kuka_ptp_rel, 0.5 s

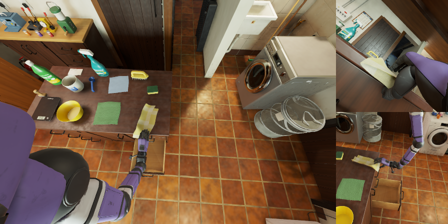R joints -92 -28 55 6 66 6, -4 204 587, 1 83 -56, 0 56 83, 53, tips 15 9 122, 21 73 123, 4 82 123, -13 88 120, -28 89 104. Torso joints 590. Base. Camera 197 56 1476, -2 36 -93, 100 6 0

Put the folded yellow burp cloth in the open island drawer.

PTP_REL {A1 -0.08, A2 -1.33, A3 1.73, A4 0.09, A5 -0.40, A6 0.07}
GRIP(39.5)
SET_thumb({thumb_x 0.1, thumb_y 5.7, thumb_z 0.1})
SET_index({index_x -0.1, index_y -3.7, index_z 0.0})
SET_middle({middle_x 0.1, middle_y -7.7, middle_z 0.0})
SET_ring({ring_x 0.1, ring_y -6.9, ring_z 0.0})
SET_little({little_x 0.5, little_y -5.6, little_z 1.7})
